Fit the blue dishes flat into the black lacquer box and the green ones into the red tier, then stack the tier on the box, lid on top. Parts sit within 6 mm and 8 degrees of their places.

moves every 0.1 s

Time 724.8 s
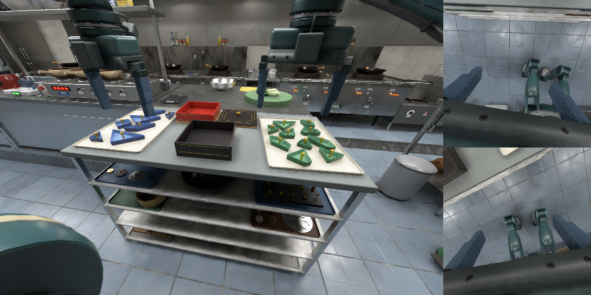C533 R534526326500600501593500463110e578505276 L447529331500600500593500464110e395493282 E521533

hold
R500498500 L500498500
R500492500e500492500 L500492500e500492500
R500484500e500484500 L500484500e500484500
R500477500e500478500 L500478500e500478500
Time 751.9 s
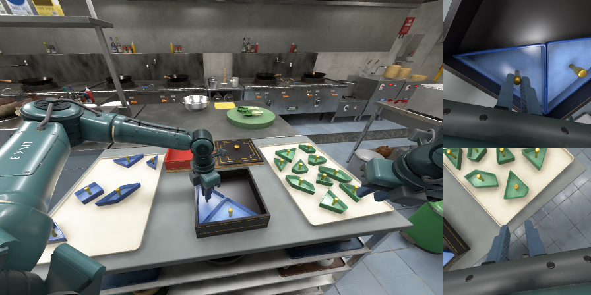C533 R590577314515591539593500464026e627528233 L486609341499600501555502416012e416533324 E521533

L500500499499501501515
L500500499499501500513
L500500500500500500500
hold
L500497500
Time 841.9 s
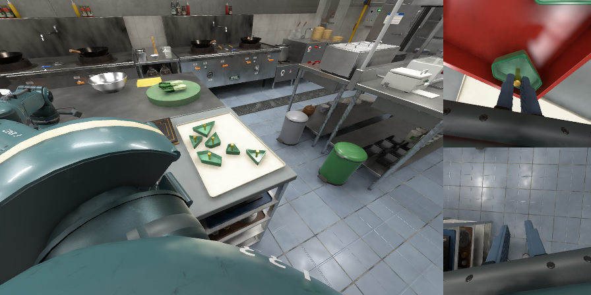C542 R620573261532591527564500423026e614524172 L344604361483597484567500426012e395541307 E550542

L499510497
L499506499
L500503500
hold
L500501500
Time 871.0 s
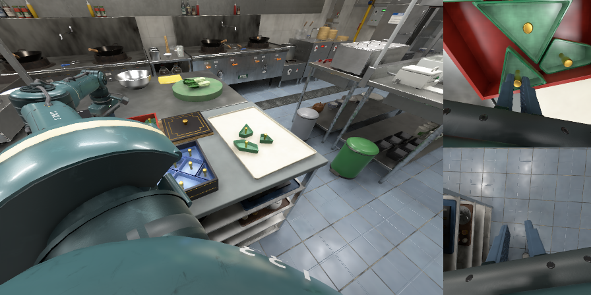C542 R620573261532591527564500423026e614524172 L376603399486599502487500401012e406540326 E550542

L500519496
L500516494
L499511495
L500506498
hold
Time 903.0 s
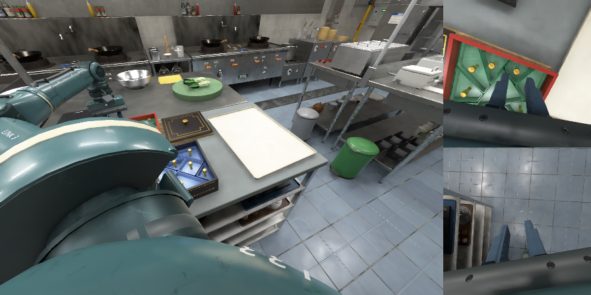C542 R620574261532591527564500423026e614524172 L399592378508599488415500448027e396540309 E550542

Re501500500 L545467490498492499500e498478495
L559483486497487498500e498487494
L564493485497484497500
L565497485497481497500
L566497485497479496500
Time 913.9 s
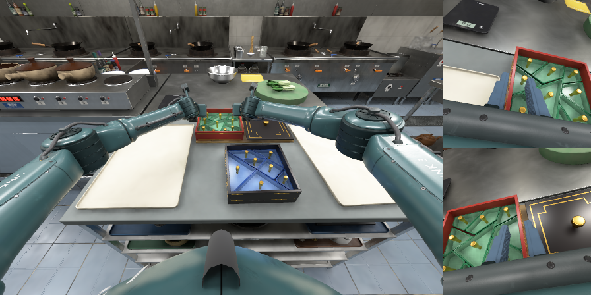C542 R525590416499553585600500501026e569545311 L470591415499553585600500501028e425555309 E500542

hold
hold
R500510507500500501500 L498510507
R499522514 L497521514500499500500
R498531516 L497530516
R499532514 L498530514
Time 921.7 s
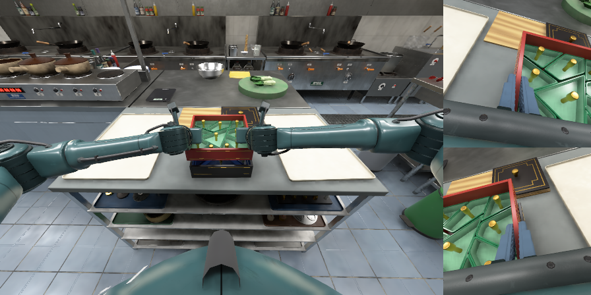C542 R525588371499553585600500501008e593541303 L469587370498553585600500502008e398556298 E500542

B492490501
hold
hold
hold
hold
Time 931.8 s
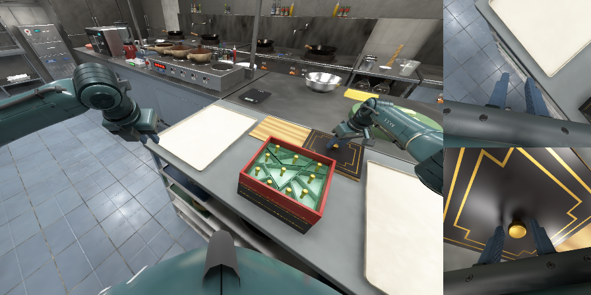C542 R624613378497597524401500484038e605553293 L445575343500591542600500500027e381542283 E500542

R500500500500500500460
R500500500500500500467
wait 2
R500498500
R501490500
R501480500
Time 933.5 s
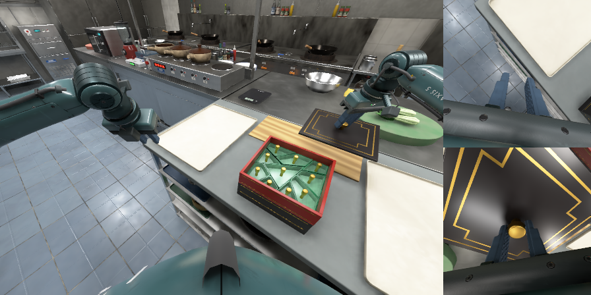C542 R608579367497597524401501485027e618542280 L445575343500591542600500500027e381542283 E500542

R456499470
R456500469
R456500469499499501500
R456500470499498500500
R456499470
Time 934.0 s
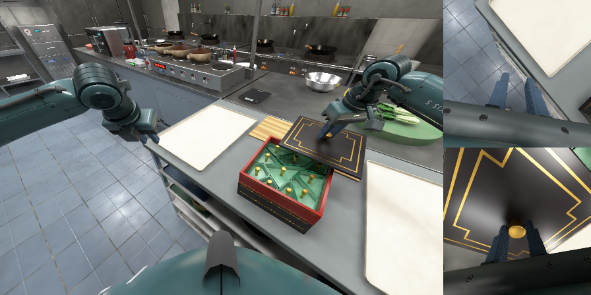C542 R583578350497597524401501483027e622543275 L445575343500591542600500500027e381542283 E500542

R456500470
R456500470500499501500
R457500471
R460499473
R465500477e494498510
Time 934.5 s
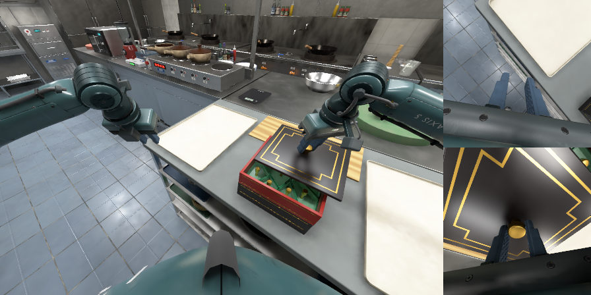C542 R561579335496597524402501482027e620544278 L445575343500591542600500500027e381542283 E500542

R474505483
R485509490
R493507495
hold
hold
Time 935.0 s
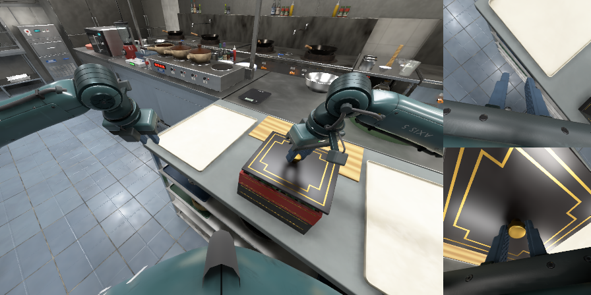C542 R553582330496597524402500482027e618545280 L445575343500591542600500500027e381542283 E500542

R500499500
hold
hold
hold
R501499499
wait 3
R497502504501499500500
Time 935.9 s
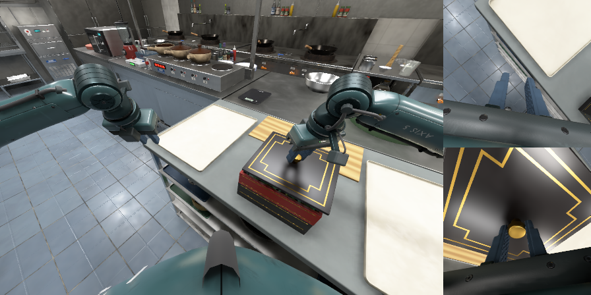C542 R554582330496597524402500482027e619545280 L445575343500591542600500500027e381542283 E500542

R495506507502499501500
R497507505
R499505501
R500502499
R500500498
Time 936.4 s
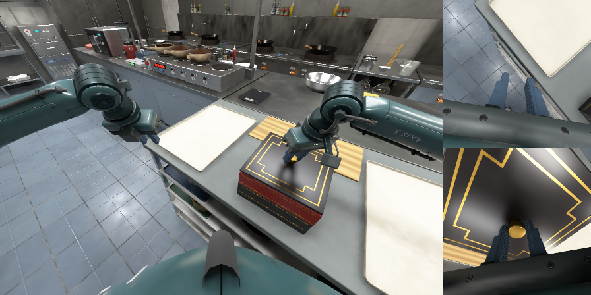C542 R552585332495597525402500481027e618547280 L445575343500591542600500500027e381542283 E500542

R500499496
R500499495
R500500497
R500502498498500499500
R500503499
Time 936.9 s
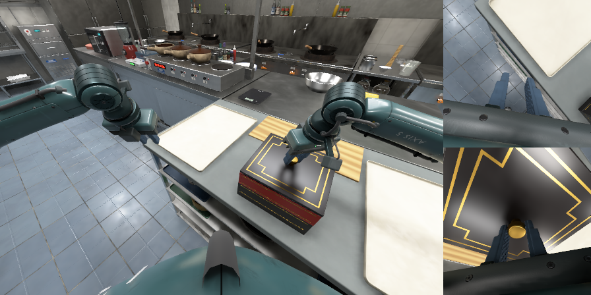C542 R553586331495597525402500482027e618547280 L445575343500591542600500500027e381542283 E500542

R499503499498500500500
R499501500
hold
hold
R499501500500500500525
hold
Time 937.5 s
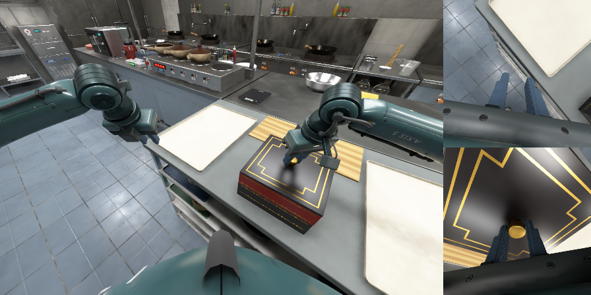C542 R553586331495597524402500482027e618547280 L445575343500591542600500500027e381542283 E500542

hold
hold
hold
hold
R500493500
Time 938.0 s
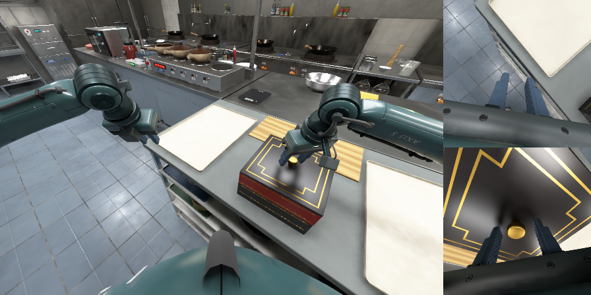C542 R552587331495597524402500482052e618547281 L445575343500591542600500500027e381542283 E500542

R501480500
R503469499
R508464497
R517466495
R527473493
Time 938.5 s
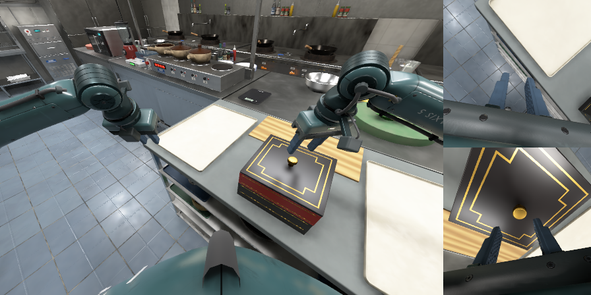C542 R556572330495597524402500482052e619542280 L445575343500591542600500500027e381542283 E500542

R531481491
R529487492
R520492495
R509496498
hold
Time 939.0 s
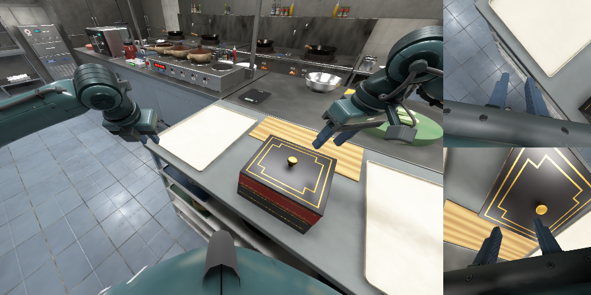C542 R568565327495597524402500482052e625540270 L445575343500591542600500500027e381542283 E500542

R500500500
hold
hold
hold
hold
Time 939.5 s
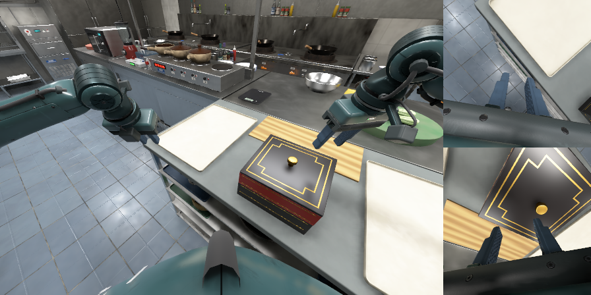C542 R568565327495597524402500482052e625540270 L445575343500591542600500500027e381542283 E500542

hold
hold
hold
hold
hold
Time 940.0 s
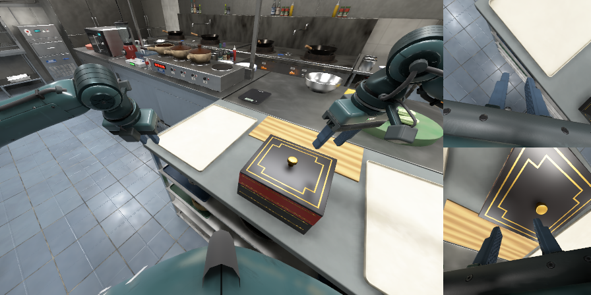C542 R568565327495597524402500482052e625540270 L445575343500591542600500500027e381542283 E500542

done
